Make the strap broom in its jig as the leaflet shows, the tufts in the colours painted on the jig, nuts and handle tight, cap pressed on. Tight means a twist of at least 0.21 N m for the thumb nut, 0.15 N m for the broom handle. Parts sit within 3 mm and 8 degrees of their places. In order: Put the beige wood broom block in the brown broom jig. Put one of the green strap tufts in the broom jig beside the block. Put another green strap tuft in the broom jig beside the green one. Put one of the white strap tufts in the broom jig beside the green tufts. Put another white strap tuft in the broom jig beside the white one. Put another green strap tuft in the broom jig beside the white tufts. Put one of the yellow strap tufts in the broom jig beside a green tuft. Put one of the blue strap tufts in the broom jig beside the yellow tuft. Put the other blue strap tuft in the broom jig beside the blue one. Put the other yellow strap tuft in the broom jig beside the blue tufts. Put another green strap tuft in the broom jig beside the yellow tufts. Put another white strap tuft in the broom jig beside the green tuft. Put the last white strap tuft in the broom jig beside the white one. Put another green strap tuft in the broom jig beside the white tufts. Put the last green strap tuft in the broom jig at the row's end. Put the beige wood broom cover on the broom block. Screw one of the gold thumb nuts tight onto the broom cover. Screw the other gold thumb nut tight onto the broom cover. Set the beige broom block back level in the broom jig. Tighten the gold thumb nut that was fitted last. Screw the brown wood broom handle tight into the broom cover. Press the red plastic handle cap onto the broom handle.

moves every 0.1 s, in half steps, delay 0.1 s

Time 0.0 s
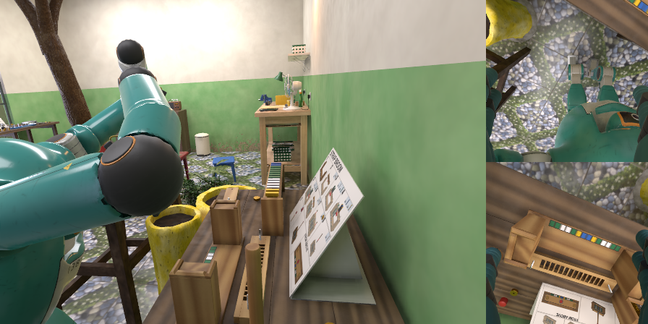C516 R447558396500600500473500596126t500425646i512574647m488574647e468525329 L422536463500600500528500404126t500575645i512426647m488426647e400514524

hold
R500494500 L500494500
R500480500e502494507 L498480499e496480499
R498464499501500498500e501484508 L496464499501500498500e491462498
R497450500e497468507 L496450499e490450497
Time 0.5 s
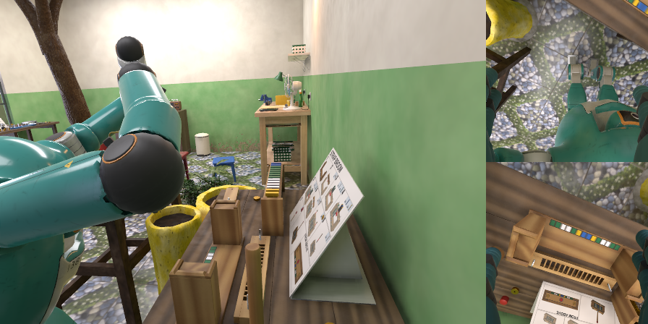C516 R447555396500600500473500596126t500425646i512574647m488574647e468525330 L422533463500600500528500404126t500575645i512426647m488426647e400512524

R497442500500500497500e492458507 L497442500501500498500e491450495
R500440500e489454504 L498442499e491448492
R498448499e487456500 L498448499e488452496
R498456499e485458496 L500456500e485454496
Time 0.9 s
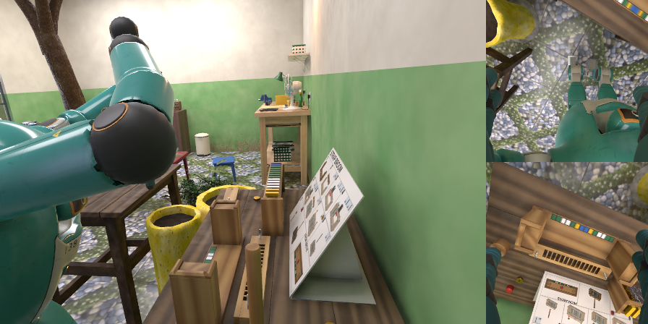C516 R447541396502600500473500596126t500425646i512574647m488574647e466514331 L421519462501600501528500404126t500575645i512426647m488426647e397498522

R500458500e484458495 L500458500e485458496
R500464500e484464495 L500462500e485462496
R502470501e483470496 L503468500e485466496
R503484503500500503500e481478492 L506484502499500502500e481472498
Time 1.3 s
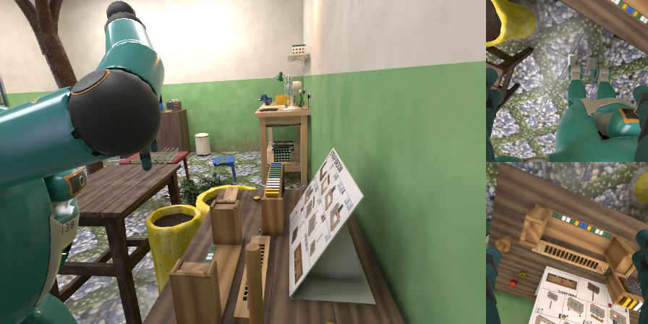C516 R447534396502600500473500596126t500425646i512574647m488574647e463507330 L421512462501600501528500404126t500575645i512426647m488426647e394491522

R504500501499500504500 L507500503
L504508501499500502500
hold
hold
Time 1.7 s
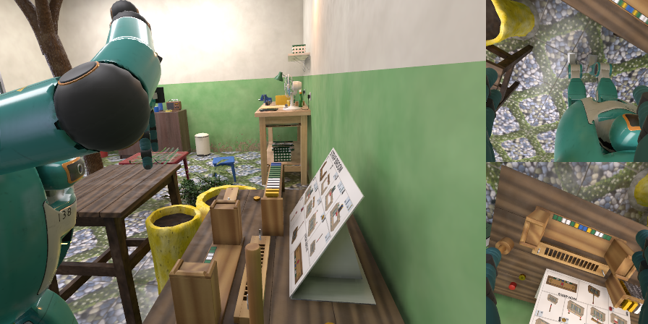C516 R447534396499600500473500596126t500425646i512574647m488574647e461505329 L422512463500600500528500404126t500575645i512426647m488426647e392489522

R498496499
hold
B502503497
B505507491
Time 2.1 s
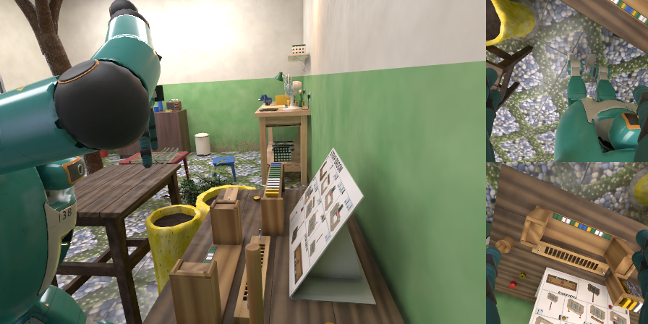C516 R447533396500600500473500596126t500425646i512574647m488574647e461505329 L422511462500600500527500404126t500575645i512426647m488426647e393488522

B509513485
B512518479
B516522474
B519525469
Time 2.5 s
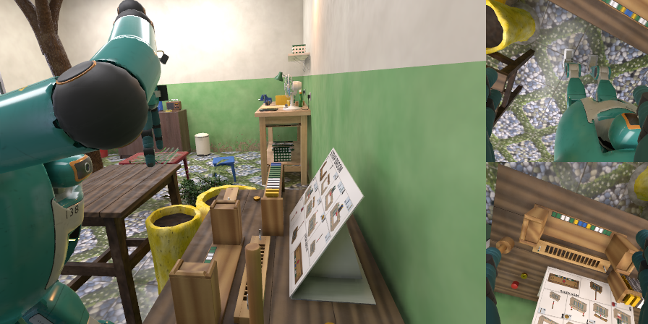C516 R450533399500600500479500598126t500425646i512574647m488574647e460505331 L429511467500600500522500402126t500575645i512426647m488426647e403488527

B521528465
B523531462
B525534459
B526536457
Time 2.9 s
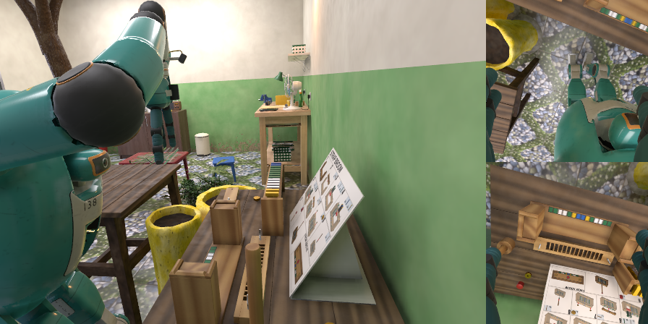C516 R454533402500600500488500599126t500425646i512574647m488574647e458505334 L440511472500600500512500401126t500575645i512426647m488426647e417488534

B526536456
B527536456
B527536456
B526535457
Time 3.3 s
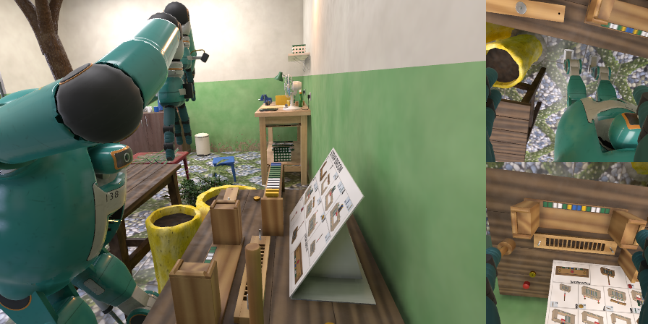C516 R462533408500600500503500600126t500425646i512574647m488574647e455505340 L458511479500600500497500400126t500575645i512426647m488426647e448488544

R502500501 B524533460
B523531463
B521528466
B518525470
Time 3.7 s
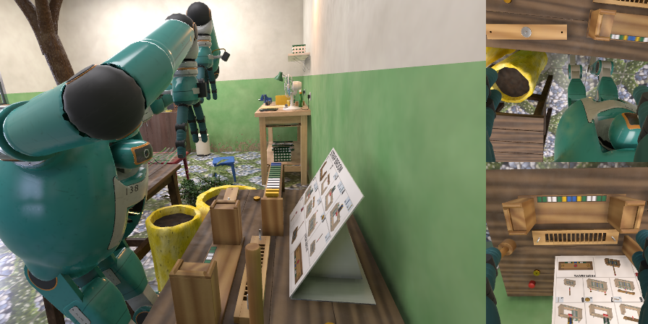C516 R469533411500600500514500599126t500425646i512574647m488574647e454505344 L473511482500600500486500401126t500575645i512426647m488426647e470488548

B515521475
B511516480
B508511486
B504507492
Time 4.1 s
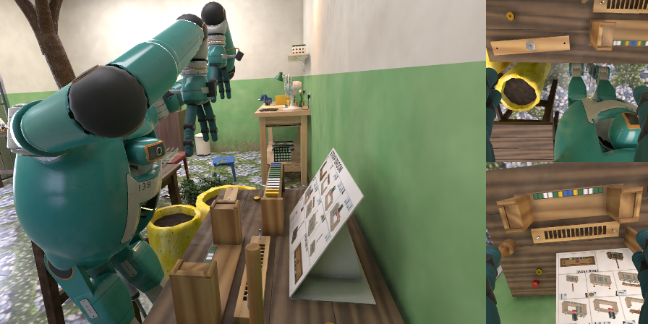C516 R473533413500600500520500598126t500425646i512574647m488574647e454505346 L481511483500600500480500402126t500575645i512426647m488426647e480488549

hold
hold
hold
hold
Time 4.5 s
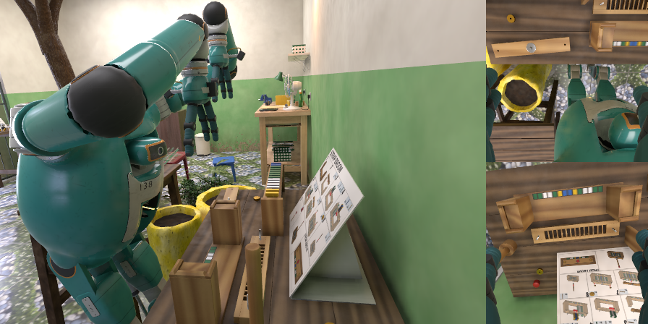C516 R473533413500600500521500598126t500425646i512574647m488574647e454505347 L481511483500600500479500402126t500575645i512426647m488426647e483488549

hold
L502500501
hold
hold
hold
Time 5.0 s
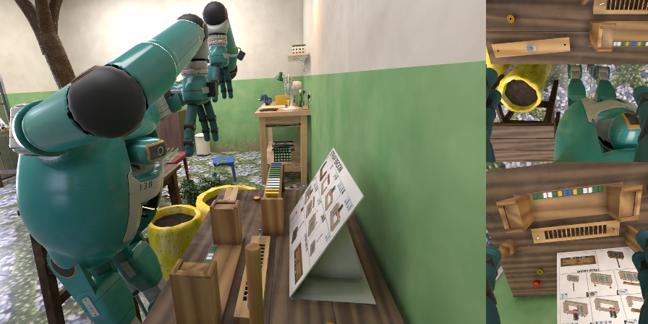C516 R473533413500600500521500598126t500425646i512574647m488574647e454505347 L481511483500600500479500402126t500575645i512426647m488426647e483488549

R504508501500506500500t500506500i500494500m500494500
R509518502500516500500t500512500i500488500m500488500e494494495
R513530500500524500500e489486491
R516536500500532500500t500510499i500490499m500490499e488484490
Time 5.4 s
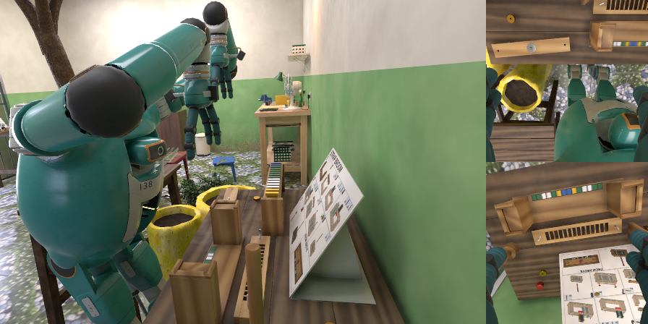C516 R474537413500600500531500595111t500435646i512563647m488563647e452503346 L482511483500600500479500402126t500575645i512426647m488426647e483488549

R518542499500536500500t500507500i500489500m500489500e491490492
R521540499501536498500t500506500i500489500m500489500
R520542501500534500500t500505500i500495500m500495500
R522542502500534500500t500506500i500496500m500496500
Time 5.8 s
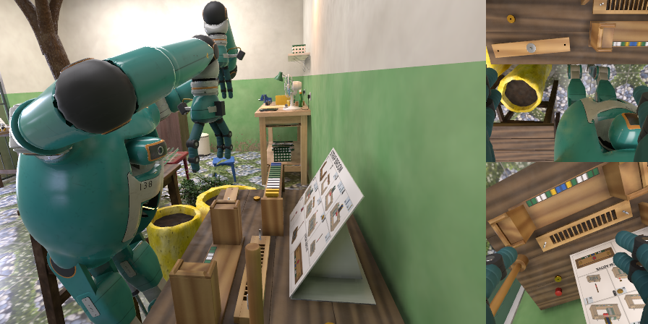C516 R478545413500600500552500585093t500442646i512553647m488553647e451503345 L481511483500600500479500402126t500575645i512426647m488426647e483488549

R523542503500536500500t500500501i500497500m500497500
R522542502501536498500t500511501i500487500m500487500
R520542501500534500500t500503500i500499500m500499500
R520542501500534500500t500503499i500498500m500498500
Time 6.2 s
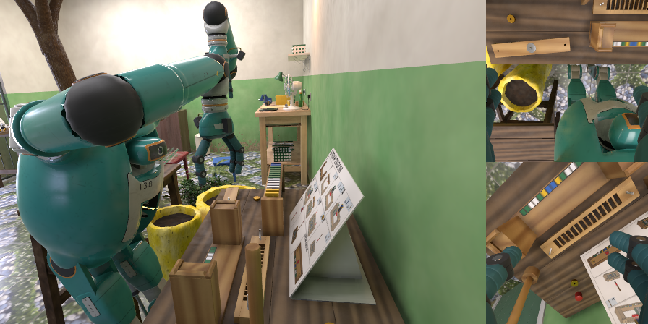C516 R483555413499600500575500566077t500451647i512545647m488545647e453508346 L481511483500600500479500402126t500575645i512426647m488426647e483488549

R522542502500536500500i500505500m500505500e505512504
R522542505501536498500
R522542502500536497500
R518544499500536500500
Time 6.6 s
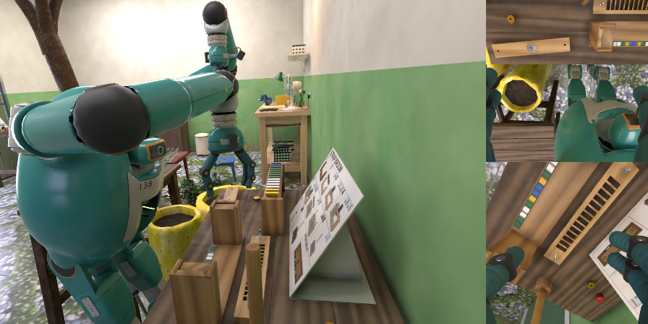C516 R488564414500600500590500544083t500449646i512549647m488549647e455512347 L481511483500600500479500402126t500575645i512426647m488426647e483488549

R520542501500534500500
R520542501500534500500
R519542502500534500500
R517542501500536500500
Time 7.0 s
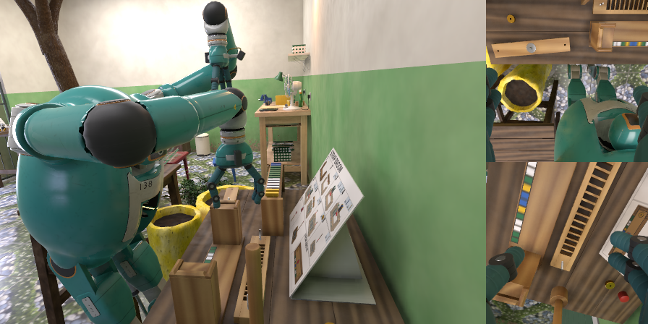C516 R492573414499600500598501519083t500449646i512549647m488549647e456517348 L482511483500600500479500402126t500575645i512426647m488426647e483488549

R516538500498536499500
R514536498500536497500
R513532500501534498500e503526503
R512532502500532500500
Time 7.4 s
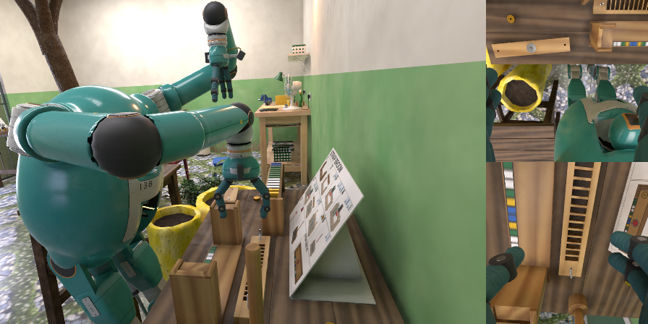C516 R495581414500600500600500493083t500449646i512549647m488549647e457522349 L481511483500600500479500402126t500575645i512426647m488426647e483488549

R514544501500520500500
R517558501
R514572498
R511574499
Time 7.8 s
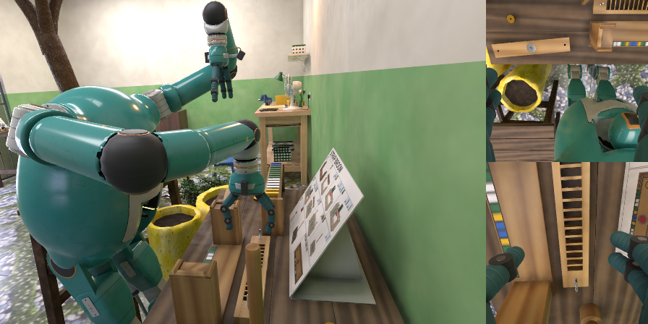C516 R498591414499600500599501484083t500449646i512549647m488549647e458527351 L481511483500600500479500402126t500575645i512426647m488426647e483488549

R508568499
R506560499
R503544500
R502530501
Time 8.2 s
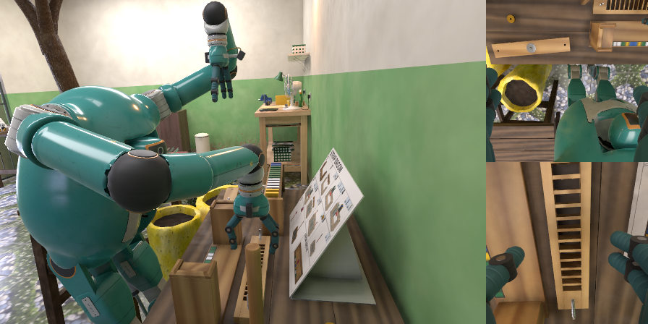C516 R500605413499600500599501484083t500449646i512549647m488549647e458535353 L482511483500600500479500402126t500575645i512426647m488426647e483488549

R502512501
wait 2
R500500500
hold
R501504498
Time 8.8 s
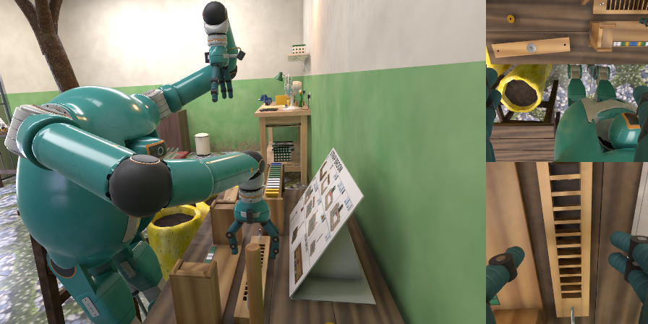C516 R500608414500600500599500484083t500449646i512549647m488549647e458537353 L481511483500600500479500402126t500575645i512426647m488426647e483488549

R501512498
R501524498
R503536500
R503542500
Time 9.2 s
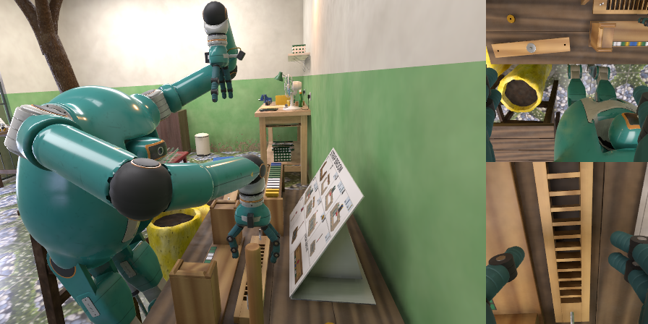C516 R500612413500600500599500484083t500449646i512549647m488549647e458540354 L481511483500600500479500402126t500575645i512426647m488426647e483488549

R503546500e501518508
R502540501
R500528500
R500516500
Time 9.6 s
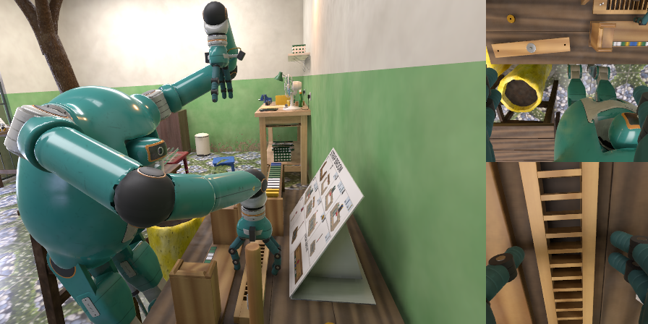C516 R501620413499600500599501484084t500448645i512549647m488549647e458543355 L481511483500600500479500402126t500575645i512426647m488426647e483488549

hold
hold
R497514500
Rt500502501
